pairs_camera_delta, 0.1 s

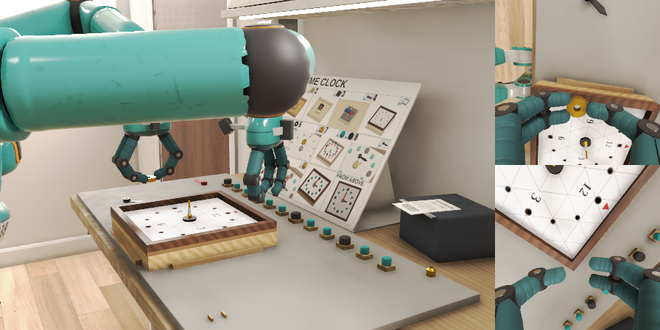R 29 55 874, 0 97 23, 39 -21 90, 26, tips 0 -22 130, 12 21 131, -12 21 131. L -183 29 985, 0 98 22, 83 -12 54, 17, tips 0 19 129, 12 -16 131, -12 -16 131. Base. Camera 337, -1 -97 -22

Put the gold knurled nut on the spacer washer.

R: position x=+61 y=+6 z=-14 rotation rx=+0.2 ry=+18.5 rz=+4.2 grip=+1 thumb thumb_x=+0 thumb_y=+0 thumb_z=+0 index index_x=+0 index_y=+0 index_z=+0 middle middle_x=+0 middle_y=+1 middle_z=+0 | L: position x=+33 y=+2 z=-33 rotation rx=-0.2 ry=-23.0 rz=-4.7 grip=-15 thumb thumb_x=+0 thumb_y=-3 thumb_z=-1 index index_x=+0 index_y=+5 index_z=-2 middle middle_x=+0 middle_y=+3 middle_z=-1 | base forward=+0 left=+0 turn_left=+0.0
